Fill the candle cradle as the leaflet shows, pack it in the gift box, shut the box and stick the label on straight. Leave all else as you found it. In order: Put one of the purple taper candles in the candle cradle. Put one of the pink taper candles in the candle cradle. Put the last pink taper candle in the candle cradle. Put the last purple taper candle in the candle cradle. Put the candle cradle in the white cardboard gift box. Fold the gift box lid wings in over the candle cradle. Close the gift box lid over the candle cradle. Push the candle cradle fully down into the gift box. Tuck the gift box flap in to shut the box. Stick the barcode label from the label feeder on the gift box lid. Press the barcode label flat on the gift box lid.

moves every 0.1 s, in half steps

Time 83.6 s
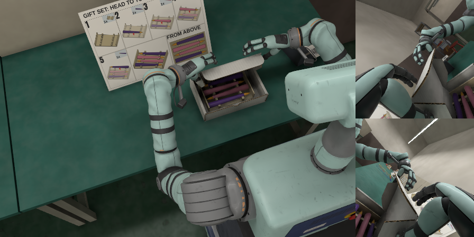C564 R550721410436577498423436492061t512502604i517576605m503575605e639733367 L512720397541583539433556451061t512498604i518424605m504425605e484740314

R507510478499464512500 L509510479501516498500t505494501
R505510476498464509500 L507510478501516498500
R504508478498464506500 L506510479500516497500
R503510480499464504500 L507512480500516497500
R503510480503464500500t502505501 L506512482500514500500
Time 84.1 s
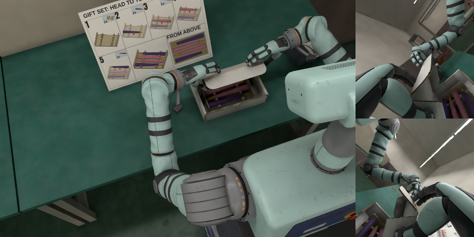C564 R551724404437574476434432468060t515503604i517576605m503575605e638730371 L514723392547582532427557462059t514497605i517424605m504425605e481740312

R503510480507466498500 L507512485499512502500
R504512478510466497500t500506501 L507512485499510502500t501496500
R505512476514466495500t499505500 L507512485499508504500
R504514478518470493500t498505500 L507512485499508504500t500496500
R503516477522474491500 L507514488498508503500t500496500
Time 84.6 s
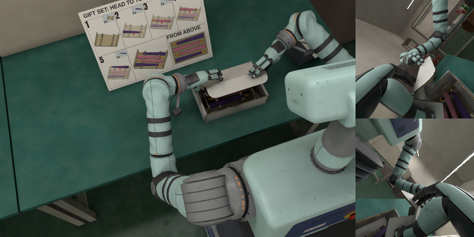C564 R553729399449580469444442441060t516503605i517576605m503576605e636725378 L515727388547584527422554467060t515497605i517424605m504425605e480740310

R503518477524478488500t497505500 L506514489498508503500
R501518478528484486500t497505500m501499500 L503512490499508504500t499496500e504500501
R500520480533488487500t496505500 L505510491499506504500
R502520481534490486500 L506510492499504504500t498496500
R505516484532490484500t495505500m501495501 L500508493499504504500
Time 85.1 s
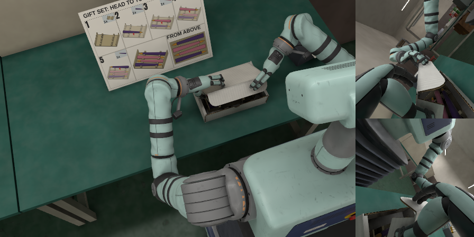C564 R554734394462592487448468421062t514503605i517576605m504579605e636723380 L516731386545586523419550471061t514498604i517424605m504425605e480740309

R509508489532490484500e501494506 L495504496t498495500
R513502493531488483500m500494501 L492500497
R513496493531486483500t499505500i500498500m499498500 L492498497t498495500
R509492495531486483500t500507500i500496500m499498500 L495498496
R502492497531488483500t501506500 L495498496t498496501
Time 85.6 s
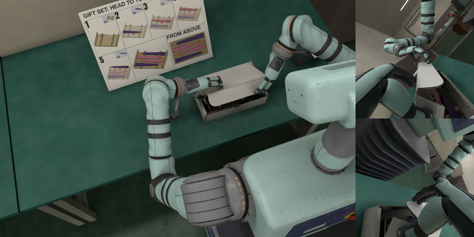C564 R558735394476596511455500411055t512508605i517573605m503579605e638719383 L514732385544587523418550471059t513495604i517423605m504425605e479739309

R498490499529488485500 Lt498497501i501502500
R497490498529490485500t500504500i500497500m500495500
R486492495525496487500t499502500i500498500 L500498497t498499500
R476494489517502488500t499501500i500499500m500496500
R471496488505510494500t498501500i500501500 Lt499499500
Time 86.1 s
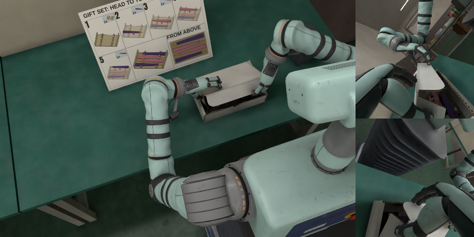C564 R555733393488594531460524412055t517506605i517571605m504576605e633713389 L514732385544587523418550471060t512498605i518425605m504425605e478739308

R473498492496514499500 L500494500
R482500494493512500500t496503500 L497476510499500502500t499496500
R489498494494508501500e488510496 L496460525496500505500t500495500i500501501
Ri500501500 L511468549490502510500t501495501i500504501m500501500
R498500496499502502500 L526486568482502517500t502490501i499507500m500503500
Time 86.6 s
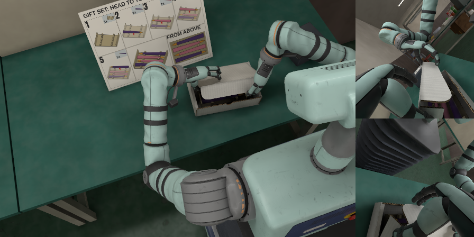C564 R551733392490595528453521414060t517501604i517572605m503576605e630713389 L514727393540590517415543469065t511504604i518427606m504425605e474734317

R500500497t496506500 L537502574477502520500t502482501i499510499m500505499e512452593
L544512571476500522500t503473500i499512499m500507499
Rt489510501 L551518572476500522500t504493501i500493500m499497500
Rt485511502m500499500 L555518573476500522500t506494501
Rt483508503i500503500m500501500 L557520574477500523500t509494501
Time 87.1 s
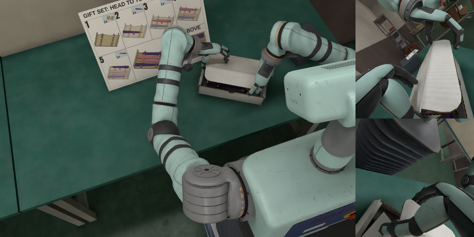C564 R552734392491595529451521415067t538494601i517572605m503575605e631714388 L522732414521597493408517464063t504502603i517427606m503426605e479719341

Rt477510503 L558522572479500521500t512491502
Rt471513504m500501500 L556530558483498519500t514490502
Rt466514504 L551538542488496516500t516490502
Rt477511501 L536546522495496514500t512491501
Rt484508499 L525548507500498507500t507493500
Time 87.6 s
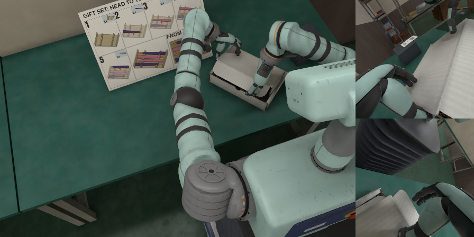C564 R551734392490595528452520415055t509507604i517575605m503576605e630714389 L533741426509597479407501463062t516499604i518425605m503423604e497701358

Rt498499500 L521550499t505493500m500501501
Rt505495501 L518550496t504490501
Rt509494501 L515546497m499501503
L515542497t505487501m498501504
L512538494t507485501i500499500m498501504
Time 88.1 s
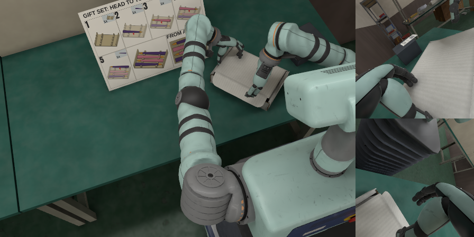C564 R551733391490595528453520414059t512504605i517575605m503576605e629714388 L535746427513598483407506463064t512503604i518426605m505427602e501700359

Lt507483501m498499505
Lt507481500i500497500
R504500505 L504500505500500500500t507480500m497498505
Lt507479500i499497500m497498506
Lt506482499m496497504
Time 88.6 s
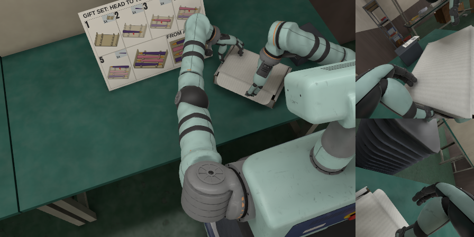C564 R551734393490595528453520414060t513503605i517575605m503576605e630714389 L536745429515598484407508464055t516491604i518424605m505424606e500700359

L503506492t503489499i500501500m496499503
Lt502492500
L500506493t502494500
Lt502496500
L501504496t502498500m498502501
